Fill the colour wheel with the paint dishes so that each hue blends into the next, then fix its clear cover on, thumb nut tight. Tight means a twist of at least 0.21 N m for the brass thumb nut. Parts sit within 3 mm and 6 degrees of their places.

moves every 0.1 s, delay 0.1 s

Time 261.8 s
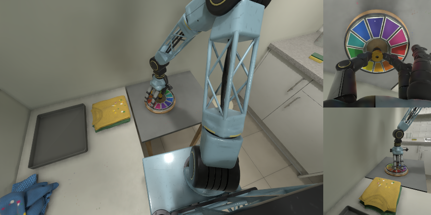C556 R498687402500600500425500434026t500475676i530598675m500523678r470600674e546527349

R500500500500516500500i500496501r500494502
R500499500500520500500
R500499500500521500500
R501500500500520500500
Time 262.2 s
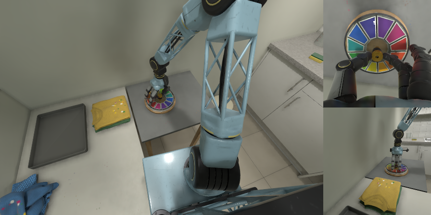C556 R498687403500600500410500456026t500474676i530594676m500524678r470594676e543526348

R500500500500498500500
hold
hold
hold
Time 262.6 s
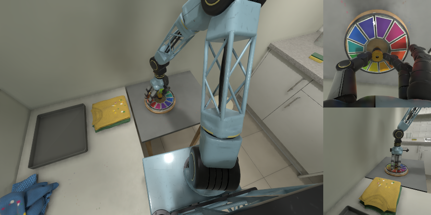C556 R498687403500600500411500454026t500475676i530594676m500524678r470594676e543526348

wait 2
Rt500515494i500503499m500477491r500503499
Rt500520492m500469487
Rt500521492i500501500m500468486r500501500
hold
Rr500498501
R500499500500502500500i500499501
R500499500500504500500
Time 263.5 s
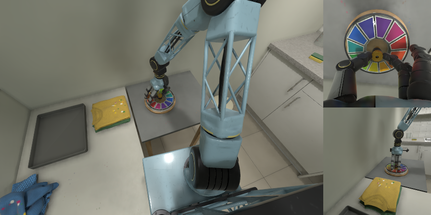C556 R498687403500600500411500455025t500475676i530596676m500523678r470595676e543526348

R500499500500505500500
R500499500500505500500
R500499500500504500500
hold
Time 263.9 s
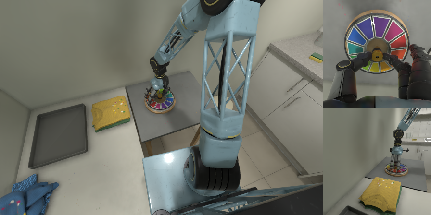C556 R498687403500600500408500461025t500475676i530595676m500523678r470595676e542526348

R500500500500499500500
hold
hold
hold
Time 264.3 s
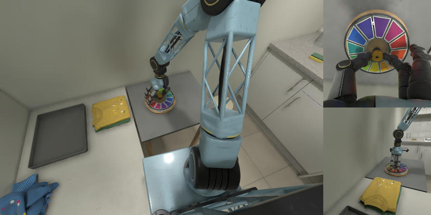C556 R498687403500600500409500459025t500475676i530595676m500523678r470595676e542526348

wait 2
R500499500500502500500
R500499500500503500500
hold
R500500500500502500500
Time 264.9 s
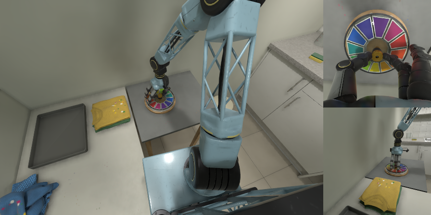C556 R498687403500600500408500461025t500475676i530595676m500523678r470595676e542526348

hold
R500499500500502500500
hold
hold
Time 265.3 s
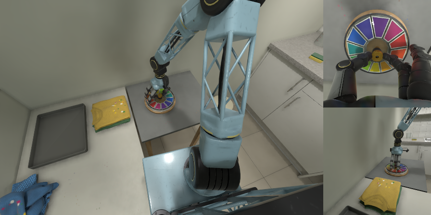C556 R498687403500600499407499462026t500474676i530595676m500524678r470595676e542526348

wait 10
Rt500511496m500483494
Rt500499500m500499500
Rm500501500
R500500500
Rt500500499
Rt500499500m500500499
Rt500495500i500502499m500504500r500502499
Rt500490500i500515492m500509500r500515492
Rt500489500i500517491m500510500r500517491
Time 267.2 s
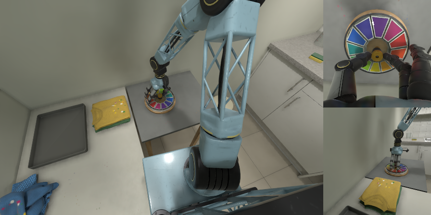C556 R498687403500600500407500463034t500471676i530596676m500528678r470596675e542526348

Rt500493500i500516490m500506500r500516490
Rt500497500i500512491r500515490
Ri500509492r500513491
Ri500510492r500509493
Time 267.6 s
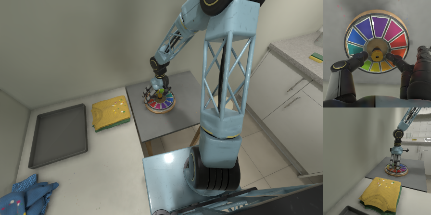C556 R498687403500600500407500463049t500462676i530616664m500535678r470618662e542526348

Ri500507494
Rr500503497
hold
Ri500501499
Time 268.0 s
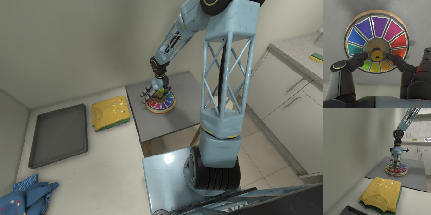C556 R498687403500600500407500463049t500462676i530624657m500535678r470622659e542526348

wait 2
R500496500t500496500m500504500
R500490500t500493500m500507500
R500482500t500490500m500510500
R499476499t500488500m500511500
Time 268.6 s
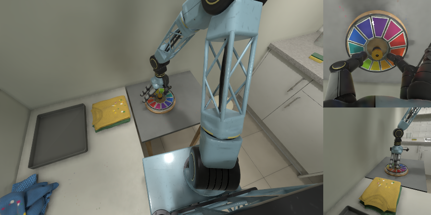C556 R498683403500600500407500463061t500457676i530624657m500541678r470622659e543524345

R494468497t500488500m500512500
R487464494t500488500m500512500
R477469490500501500500t500488500m500512500
R468476486t500487500m500512500
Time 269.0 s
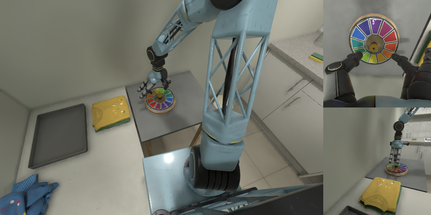C556 R492669400499600500407500463088t500444676i530624657m500555678r470622659e542518335

R464481485500502499500t500487500m500512500
R462483484t500487500m500512500
R461484484500501500500t500486500m500511500
R461484484500501500500t500488500m500511500
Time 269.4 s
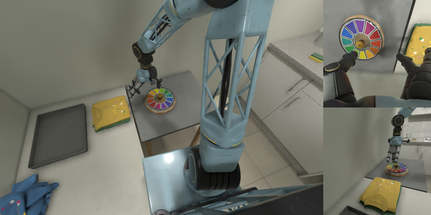C556 R476661393500600501406501466118t500429676i530624657m500570678r470622659e535515330

R463485484499501500500t500489500m500511500
R466486486499501500500t500489500m500511500
R472488489500501500500t500487500m500511500
R478490491m500510500
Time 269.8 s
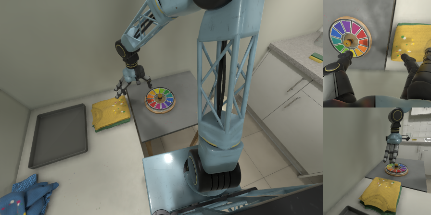C556 R461655387501600500406501467147t500414676i530624657m500585678r470622659e529514327

R485492494500501501500
R491495497t500497500
hold
hold
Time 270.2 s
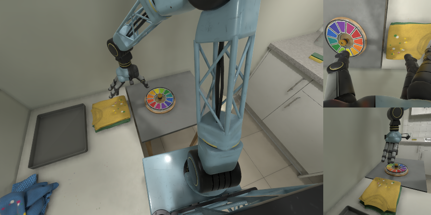C556 R457653385500600501405500468152t500408676i530624657m500591678r470622659e528514326

hold
hold
hold
hold
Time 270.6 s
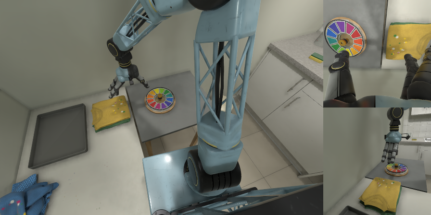C556 R457653385500600500405500468152t500407676i530624657m500591678r470622659e528514326

hold
hold
hold
hold
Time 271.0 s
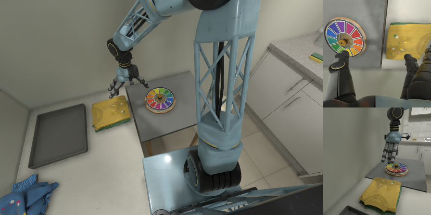C556 R457653385500600500405500468152t500408676i530624657m500591678r470622659e528514326

hold
hold
hold
hold
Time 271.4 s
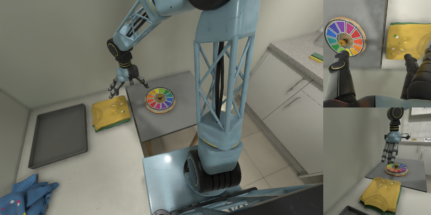C556 R457653385500600500405500468152t500407676i530624657m500591678r470622659e528514326

done
